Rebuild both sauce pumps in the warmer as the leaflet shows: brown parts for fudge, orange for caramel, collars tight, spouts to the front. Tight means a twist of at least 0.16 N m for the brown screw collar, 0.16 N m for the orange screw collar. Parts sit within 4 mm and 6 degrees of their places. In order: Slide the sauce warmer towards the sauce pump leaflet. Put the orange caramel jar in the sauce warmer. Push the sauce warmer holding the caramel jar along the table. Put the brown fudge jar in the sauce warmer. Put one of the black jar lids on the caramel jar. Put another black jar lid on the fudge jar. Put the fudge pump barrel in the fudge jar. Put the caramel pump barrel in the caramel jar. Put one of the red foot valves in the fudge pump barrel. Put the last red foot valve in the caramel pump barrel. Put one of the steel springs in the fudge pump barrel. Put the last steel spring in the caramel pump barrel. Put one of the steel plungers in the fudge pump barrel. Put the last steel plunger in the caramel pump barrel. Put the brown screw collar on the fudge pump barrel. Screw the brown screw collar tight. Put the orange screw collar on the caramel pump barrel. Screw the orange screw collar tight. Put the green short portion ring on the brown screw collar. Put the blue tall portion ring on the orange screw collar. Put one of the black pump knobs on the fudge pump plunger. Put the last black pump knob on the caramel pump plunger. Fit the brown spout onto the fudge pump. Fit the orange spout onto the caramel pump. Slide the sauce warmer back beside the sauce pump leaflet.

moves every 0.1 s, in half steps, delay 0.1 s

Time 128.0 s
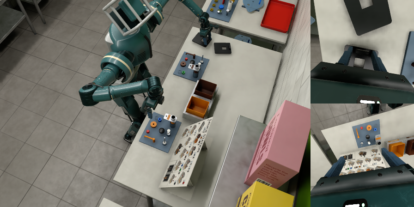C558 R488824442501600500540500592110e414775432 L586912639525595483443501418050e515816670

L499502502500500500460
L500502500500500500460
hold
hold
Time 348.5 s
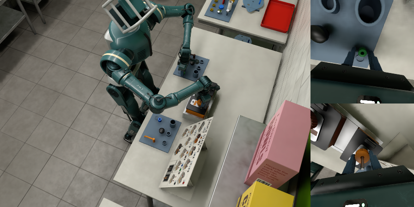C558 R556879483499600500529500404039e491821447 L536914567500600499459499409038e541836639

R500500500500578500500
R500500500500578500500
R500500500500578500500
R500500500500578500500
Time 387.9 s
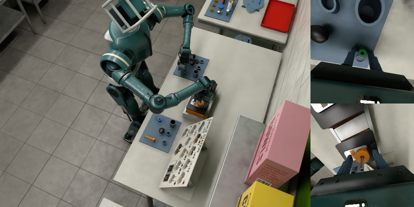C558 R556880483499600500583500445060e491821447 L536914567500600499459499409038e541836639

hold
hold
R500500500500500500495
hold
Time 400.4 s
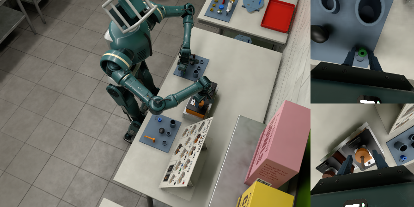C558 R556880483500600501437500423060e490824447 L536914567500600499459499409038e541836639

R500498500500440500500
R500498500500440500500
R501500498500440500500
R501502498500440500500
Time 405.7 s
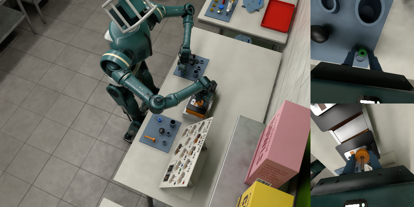C558 R557880483501600500578499437039e491821446 L536914567500600499459499409038e541836639

R500500500500532500500
R500500500500530500500
R500500500502530501500
R500500500502530501500
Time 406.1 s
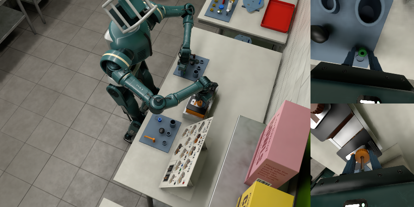C558 R557880483501600499563499422039e491821446 L536914567500600499459499409038e541836639

R499500502500530500500
R499500502500530500500
R500500500502530501500
R500500500502530501500
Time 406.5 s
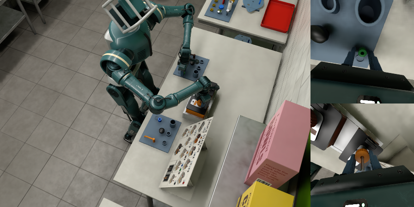C558 R557880483501600500540499408039e490822447 L536914567500600499459499409038e541836639

R500500500500530500500
R499500502500530500500
R499500502502530501500
R500500500502530501500
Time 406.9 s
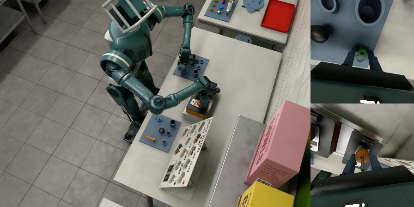C558 R557880483500600500518499402039e490822447 L536914567500600499459499409038e541836639

R500500500502530501500
R500500500500530500500
R500500500500524500500
hold
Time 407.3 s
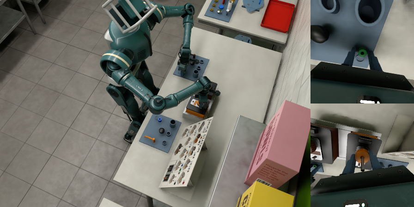C558 R557880483500600500496500400039e490823447 L536914567500600499459499409038e541836639

hold
hold
R500500500503518499500
R500500500503546499500
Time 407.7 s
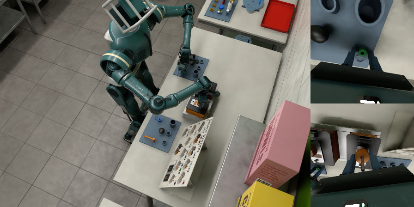C558 R557880483500600500492500400039e490823447 L536914567500600499459499409038e541836639

R500500500502566501500
R499500502502574501500
R499500502500574500505
R500500500500574500505
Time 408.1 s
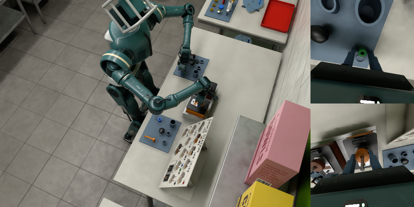C558 R557880483501600501446501416038e490824447 L536914567500600499459499409038e541836639

R498500499502564501500
R500500500500482500500
R501500498498458499505
R501500498498484499505
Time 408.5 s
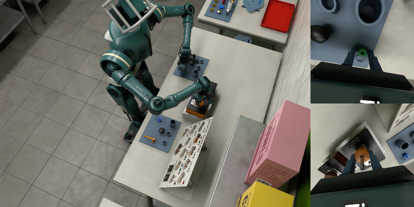C558 R556880483500600501436501423039e490825447 L536914567500600499459499409038e541836639

hold
hold
R500500500500500500521
hold
hold
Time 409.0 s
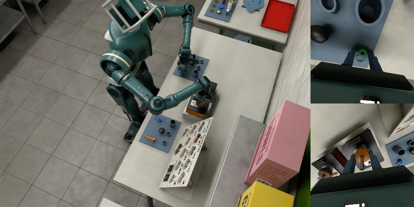C558 R556880483500600500436501423044e490825447 L536914567500600499459499409038e541836639

hold
hold
hold
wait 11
R500500500500492500500
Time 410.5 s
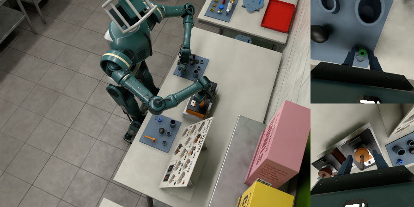C558 R556880483501600500436501423060e490825447 L536914567500600499459499409038e541836639

R500500500500470500500
R500500500500448500500
R501500498500440500500
R501500498500440500500
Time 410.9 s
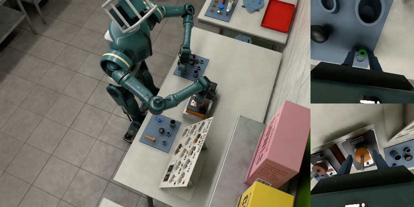C558 R556880483500600500459501409060e490824447 L536914567500600499459499409038e541836639

R500500500498440499500
R500500500498440499500
R500500500500440500500
R501500498500440500500
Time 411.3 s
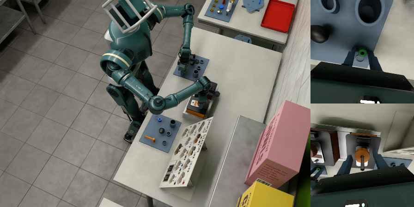C558 R557880483501600500504500400060e490823447 L536914567500600499459499409038e541836639

R501500498500446500500
R500500500500470500500
hold
hold
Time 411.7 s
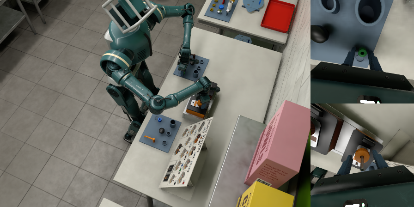C558 R557880483501600500535500406060e490822446 L536914567500600499459499409038e541836639

hold
R499500502
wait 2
R498500499500500500495
hold
R500500500500500500495
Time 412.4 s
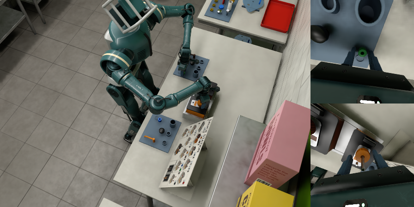C558 R556880483501600500534500406055e490822446 L536914567500600499459499409038e541836639

hold
R500500500500500500495
hold
R500500500500500500495
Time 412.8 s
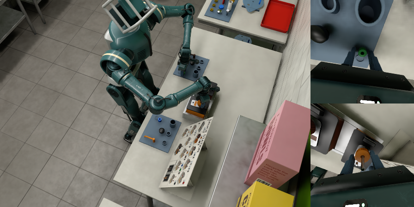C558 R556880483501600500534500406046e490822446 L536914567500600499459499409038e541836639

hold
R500500500500500500495
hold
hold
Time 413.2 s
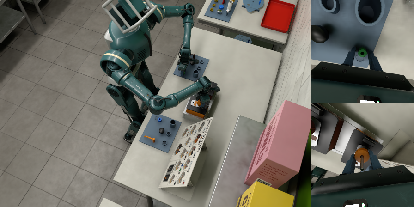C558 R556880483501600500534500406039e490822446 L536914567500600499459499409038e541836639

hold
R500500500500500500495
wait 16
R500500500500502500500
R500500500500510500500
R500500500500518500500
R500500500500522500500
R500500500500522500500
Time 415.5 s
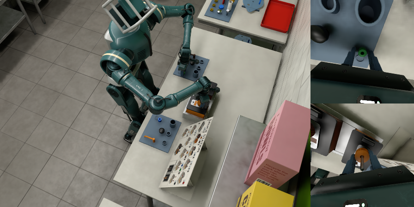C558 R556880483501600500525500403039e490822446 L536914567500600499459499409038e541836639

R500500500500520500500
R499500502500520500500
R500500500500522500500
R500500500500498500500
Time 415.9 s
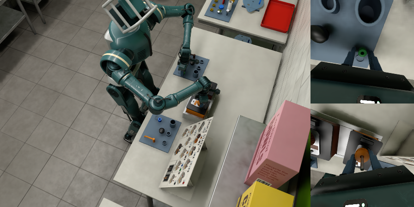C558 R556880483501600500511500401039e490823446 L536914567500600499459499409038e541836639

hold
hold
hold
hold
R500500500500500500521
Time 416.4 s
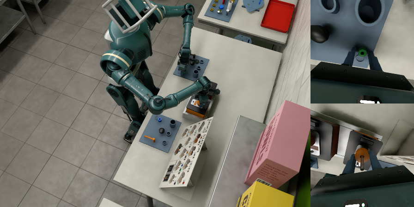C558 R556880483501600500513500401039e490823446 L536914567500600499459499409038e541836639

hold
hold
hold
hold
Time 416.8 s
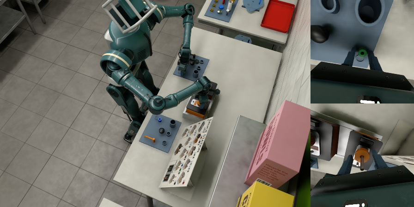C558 R556880483501600500513500401060e490823446 L536914567500600499459499409038e541836639

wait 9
L500500500500500500462
hold
hold
hold
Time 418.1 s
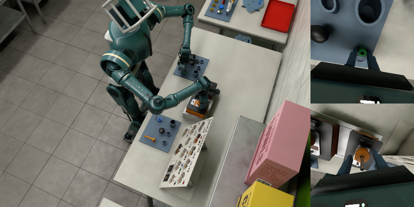C558 R556880483501600500513500401060e490823446 L536914567500600499459499409023e541836639

hold
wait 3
R500500500500500500486
hold
R502500501
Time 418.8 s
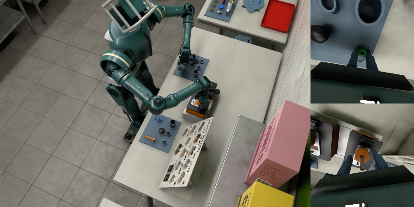C558 R556880483501600500513500401051e490823446 L536914567500600499459499409022e541836639

hold
R500500500500500500460
R500500500500500500460
R500500500500500500490
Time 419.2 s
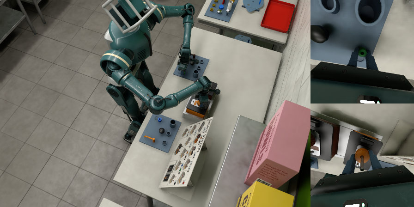C558 R557880483501600500513500401039e490823447 L536914567500600499459499409022e541836639

R500500500500500500490
R500500500500500500490
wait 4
R500500500500498500500
R500500500500496500500
R500500500500494500500
hold
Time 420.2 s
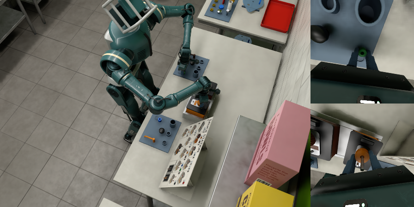C558 R557880483501600500515500401039e490823446 L536914567500600499459499409022e541836639

R500500500500496500500
R500500500500494500500
hold
hold
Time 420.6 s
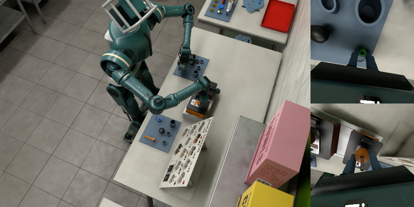C558 R557880483501600500519500402039e490823446 L536914567500600499459499409022e541836639

R500500500500500500514
hold
hold
hold
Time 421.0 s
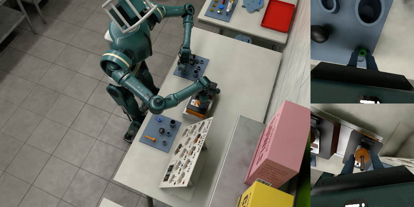C558 R557880483501600500519500402053e490823446 L536914567500600499459499409022e541836639

hold
hold
R500488500 L500490500
R500470500 L502478501
R500446500 L502458501
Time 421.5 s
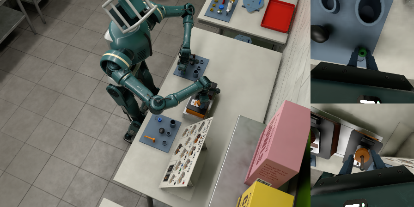C558 R557878483501600500519500402053e490821446 L536913567500600499459499409022e541835640

R499426502500502500485 L501442498
R487426500500506500500 L504436493
R473438495500510500500 L509434491
R466462492499518502500 L513434484
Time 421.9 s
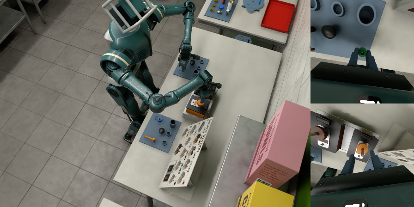C558 R555864483501600500516500401038e489814443 L537900567500600499459499409022e542830641

R462484492499528502500 L515436479
R457498492500532500500 L517436475
R453504492502530501500 L518436473
R451506491501530503500 L518438473e521472472
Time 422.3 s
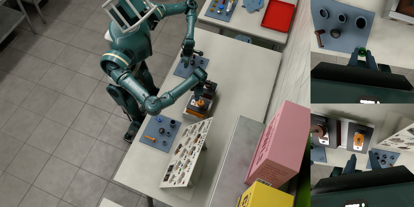C558 R546860481501600499495499400038e483815438 L540886562500600499459499409022e546826636

R451506491499532502500 L518442473
R451510491499532502500 L518442473
R451514491501530503500 L521442472
R447522489502524501500 L526446466501500498500
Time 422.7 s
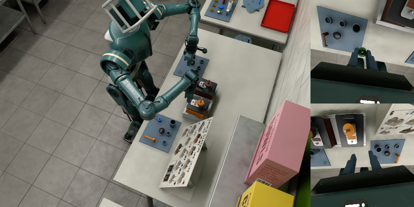C558 R536862480500600499474499403038e477816433 L544874557500600499459499409022e549822632

R444532487500518500500 L530456459
R439548487499510502500 L533466452
R438560489 L538474447
R438562489 L540482448
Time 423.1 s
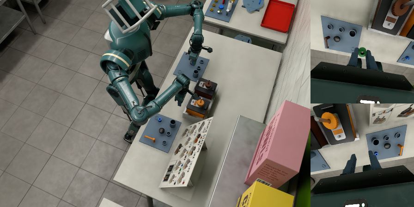C558 R522871477499600499461499408038e464821427 L551863546501600500459500409022e554817619

R438560489 L538486447
R436562490 L540486444
R435564487 L539488441
R436566485 L541494442
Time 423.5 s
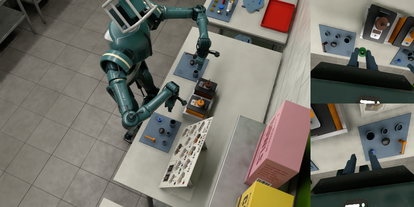C558 R510883475499600499461499408038e454824424 L559860536500600500459500409022e556816610

R437568488 L541502445
R449572490 L541510447
R464572491 L537514449
R480556495 L528512463
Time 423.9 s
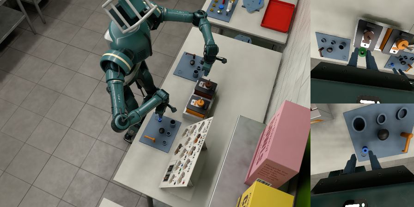C558 R496900472499600499461499408038e441829423 L569861522500600500459500409022e556815594

R490536497e497504501 L518508478
R497516501 L507504490
hold
R500500500
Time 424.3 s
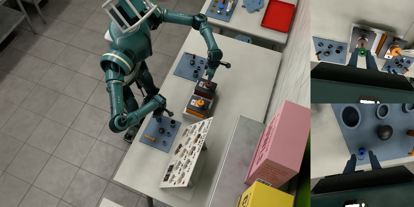C558 R494907471499600499461499408038e441830423 L572862518501600500459500409022e555815590

hold
hold
R500504500 L500504500
R500508500 L500508500
R500508500 L500510500
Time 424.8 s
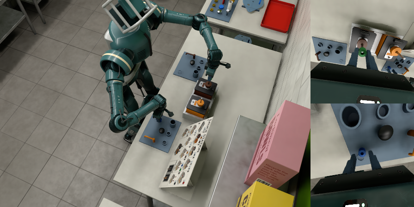C558 R494908471499600499461499408038e441831423 L572863518501600500459500409022e555815591

R501508503 L500512500
R501508503 L500512500
R499508502 L502512501
R500508500 L502512501
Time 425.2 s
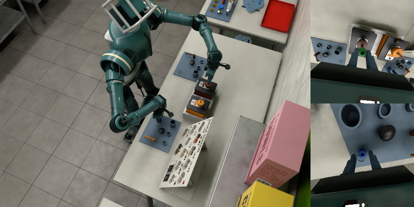C558 R494909472499600499461499408038e441831423 L572866518501600500459500409022e555817591

R500510500 L500512500
R499510502 L500512500
R499508502 L500512500
R500508500 L499512502
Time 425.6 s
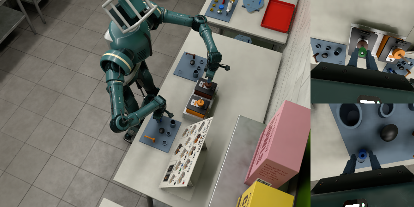C558 R494911472499600499461499408038e441832424 L572868518501600500459500409022e555818591

R501508498 L499510502
R499508497 L499510502
R498504499 L500512500
L500512500
